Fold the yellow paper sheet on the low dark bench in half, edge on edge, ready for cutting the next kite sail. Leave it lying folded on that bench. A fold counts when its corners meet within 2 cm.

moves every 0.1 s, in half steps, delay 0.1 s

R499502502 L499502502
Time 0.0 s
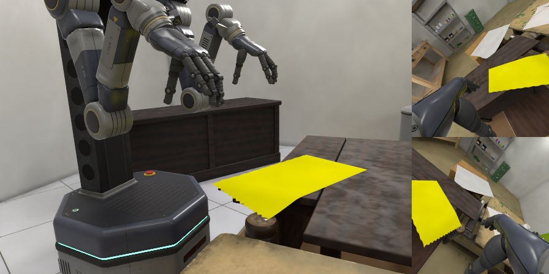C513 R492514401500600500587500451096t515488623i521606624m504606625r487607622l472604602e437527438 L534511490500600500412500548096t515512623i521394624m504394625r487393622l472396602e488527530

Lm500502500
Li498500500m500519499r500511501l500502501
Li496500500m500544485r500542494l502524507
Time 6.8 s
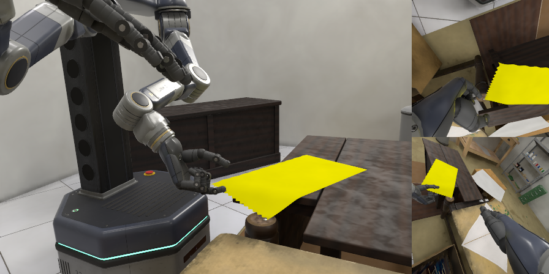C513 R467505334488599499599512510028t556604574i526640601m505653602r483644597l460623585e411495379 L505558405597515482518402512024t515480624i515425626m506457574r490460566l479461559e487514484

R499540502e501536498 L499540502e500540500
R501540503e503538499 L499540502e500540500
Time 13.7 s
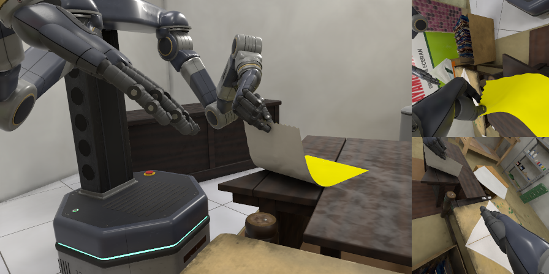C513 R471518339491600499599509507028t556604574i526641601m505653602r483644597l460623585e412513382 L535532426555568452580476555000t514460625i516447626m506456568r490459561l479460555e511539517

R556524586499514488500 L552476535481502529500
R555524583499514488500i500499500 L554484535480500526500
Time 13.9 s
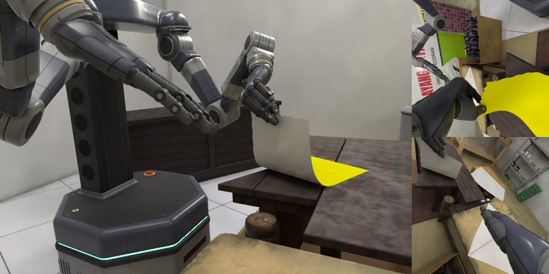C513 R477520348495600498600505501028t556604574i526641600m505653602r483644597l460623585e413520386 L541529430547570446582488556000t514460625i516447626m506456568r490459561l479460555e512539519

R555522583499514488500i500503497e512550535 L554490535480500526500
R555522583499514488500e512546535 L552498535482500527500
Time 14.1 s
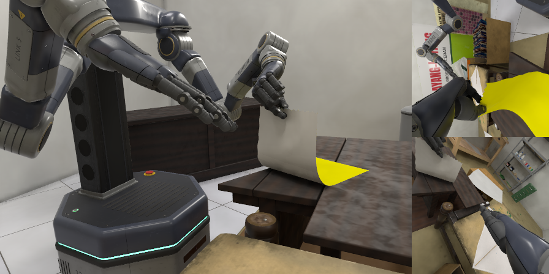C513 R483523357499600497600501495028t556604574i526639602m505653602r483644597l460623585e414526390 L546528433540570441582501557000t514460625i516447626m506456568r490459561l479460555e513539521

R555524583499514488500e516544535 L550504534482500527500
R555524583499514488500i500500499e520542537 L548510533482500527500
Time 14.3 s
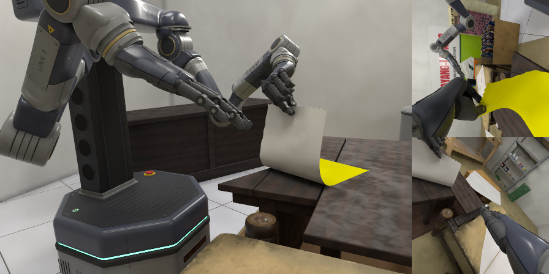C513 R490525366503600497599496490029t556604574i526642599m505653602r483644597l460623585e416532394 L552527437532570436582514556000t514460625i516447626m506456568r490459561l479460555e514539522

R555524583498514490500i500500499e523538540 L548516535482500527500
R555524583498514490500i500500499e523534540 L548522535482500527500
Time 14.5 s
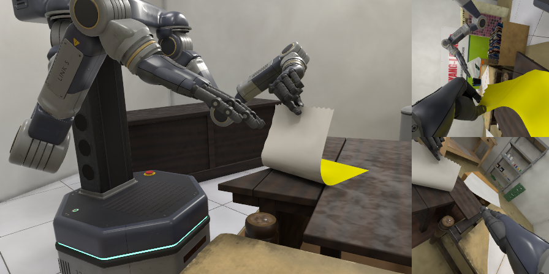C513 R496528375507600496598492484029t556604574i526641600m505653602r483644597l460623585e418536399 L557528440525568431580526555000t514460625i516447626m506456568r490459561l479460555e515539523

R555522583499514488500i501503496 L547528532482500527500
R555524583497514487500 L545532531482500527500
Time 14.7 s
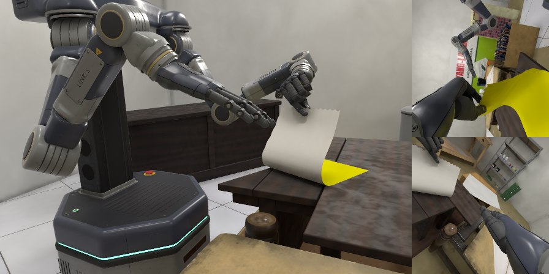C513 R502530385511599495597488478028t556604574i526640602m505653602r483644597l460623585e421540404 L562531444517565426576539552000t514460625i516447626m506456568r490459561l479460555e516538524

R555524583496514489500 L543536530483498525500
R555524583498514490500 L541542529485498522500
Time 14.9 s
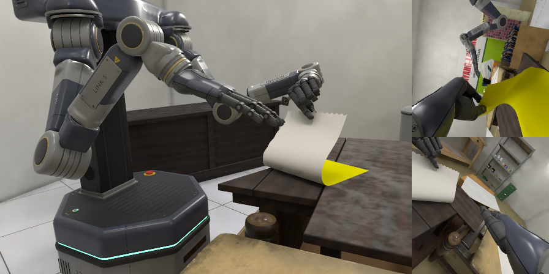C513 R509533394515599493595484473028t556604574i527640601m505653602r483644597l460623585e423543409 L567534447511561422571550549000t514460625i516447626m506456568r490459561l479460555e517537525

R554526580499514488500i500503496 L538546528487500518500
R556530577497516487500e524516532 L533548523490500515500
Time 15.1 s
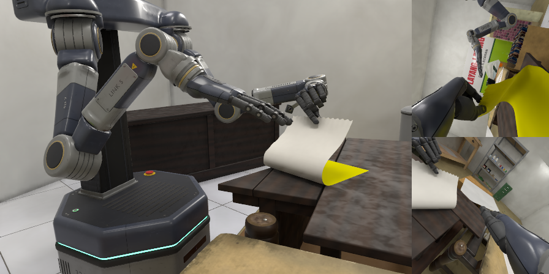C513 R515535403518598492593480468028t556604574i527640601m505653602r483644597l460623585e426546414 L571539450506557418567558546000t514460625i516447626m506456568r490459561l479460555e519536526

R558536573495518488500e527512527 L528550520491500513500
R559540567495520488500e531508527 L522548515494500508500
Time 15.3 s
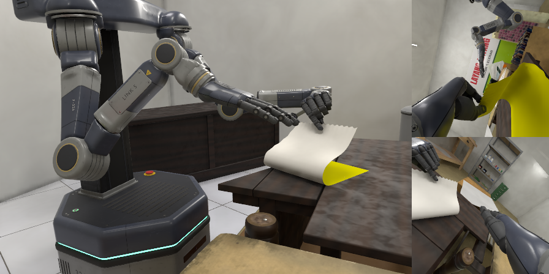C513 R523540413523597488588474461028t556604574i526640601m505653602r483644597l460623585e429547417 L575546453502553415562565543000t514460625i516447626m506456568r490459561l479460555e522534526

R560546563495520488500 L515544510498500504500
R563550558494522490500 L512538508
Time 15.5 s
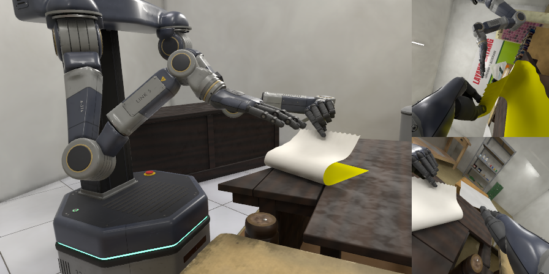C513 R529543419525596486585471456028t556604574i526641601m505653602r483644597l460623585e433548420 L577549454501552415562567542000t514460625i516447626m506456568r490459561l479460555e524531526

R563556553494524490500 L508534506504500497500
R565560550492524489500 L504528504505500494500
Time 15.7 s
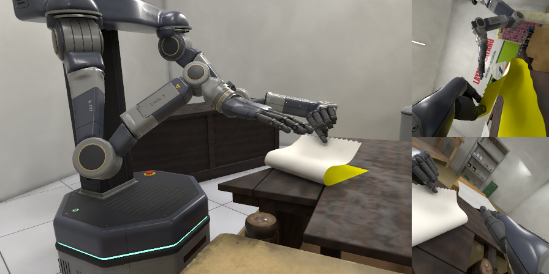C513 R536549425527594481580467449028t556604574i526641601m505653602r483644597l460623585e438548422 L578553455501552415561567542000t514460625i516447626m506456568r490459561l479460555e526529527

R566562548492526489500 L501524503506500492500
R566562546495526488500e579474517 L500516500
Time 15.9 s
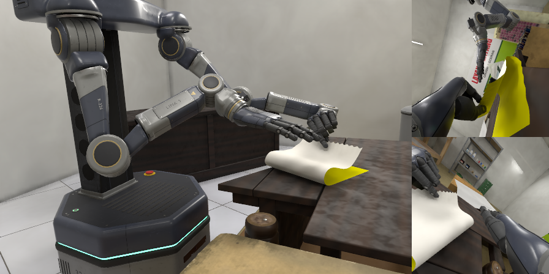C513 R543556430528593475573463443028t556604574i526641601m505653602r483644597l460623585e446546424 L579556455503554416563564543000t514460625i516447626m506456568r490459561l479460555e526529527

R563560544495524488500
R539550530496516494500
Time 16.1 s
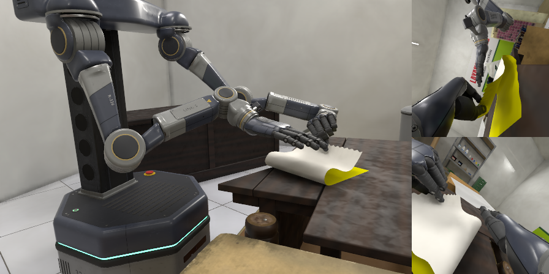C513 R551563435529591470565458437028t556604574i526641601m505653602r483644597l460623585e455543427 L579558455503555417564563544000t514460625i516447626m506456568r490459561l479460555e526529527

R511540510499506497500
R498536499
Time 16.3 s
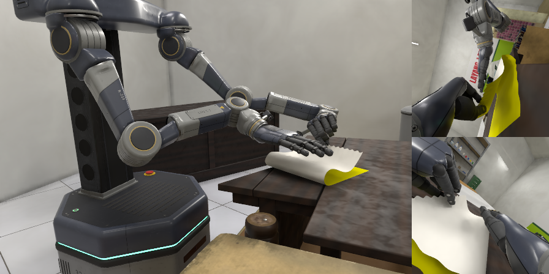C513 R554568438529590468562456434028t556604574i526641601m505653602r483644597l460623585e457542429 L579558455503555417564563544000t514460625i516447626m506456568r490459561l479460555e526529527

R496536498i500499500
R500532500i500503496
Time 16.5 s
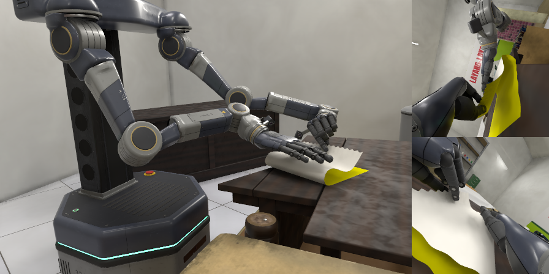C513 R554571438529590468561456434028t556604574i526641601m505653602r483644597l460623585e456543429 L579558455503555417564563544000t514460625i516447626m506456568r490459561l479460555e526529527

R500528500
R497518501
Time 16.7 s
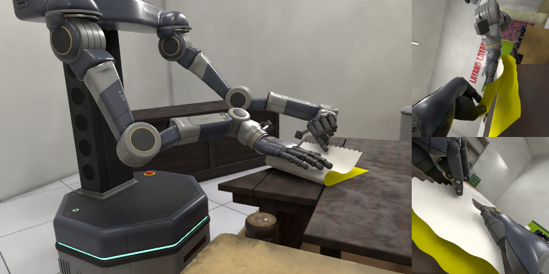C513 R554575438529590468561456434028t556604574i526639602m505653602r483644597l460623585e455543430 L579558455503555417564563544000t514460625i516447626m506456568r490459561l479460555e526529527

R497508501
hold
